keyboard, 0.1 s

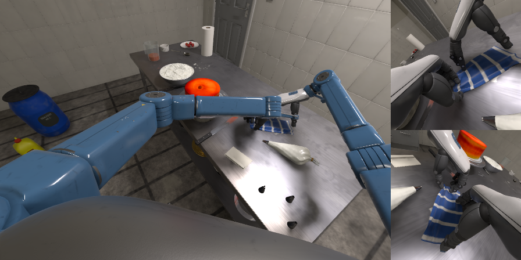R 474 626 631, -3 99 -16, -92 3 40, 136, tips 22 -16 175, 30 146 178, 5 149 178, -18 150 173, -40 147 146. L 337 629 602, 2 100 7, -17 7 -98, 27, tips 21 -43 176, 30 -89 177, 5 -92 178, -18 -86 173, -39 -89 155. Camera 653, 0 75 66, 100 0 0

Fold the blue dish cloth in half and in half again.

L> f1 x18 thumb 1 -10 -3 index 0 5 -2 middle 0 3 -1
